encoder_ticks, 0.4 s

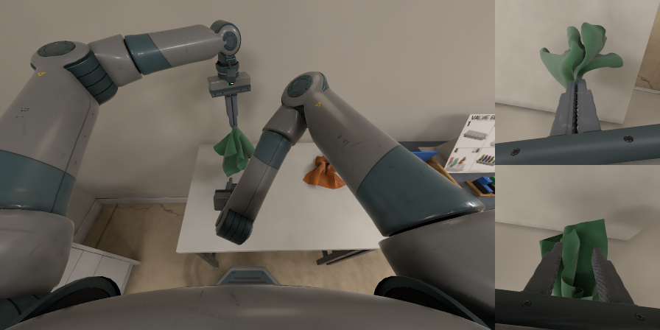R joints 91 -9 -128 134 -145 111 -30, 467 35 184, 81 1 -58, -2 100 0, 45. L joints 97 19 -91 83 101 -93 -96, 644 54 319, -9 -2 -100, -34 94 1, 3. Torso joints 827. Base. Head 0 52. Camera 132 1 717, 61 0 -79, 0 -100 0
3082,1942,597,3568,400,3311,1707,45,3148,2263,1016,2989,3197,989,956,3,827,0,0,2048,2047,2639

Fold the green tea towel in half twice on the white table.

3101,1919,558,3585,402,3318,1760,45,3168,2270,1010,2998,3200,998,1123,2,825,0,0,2048,2048,2639
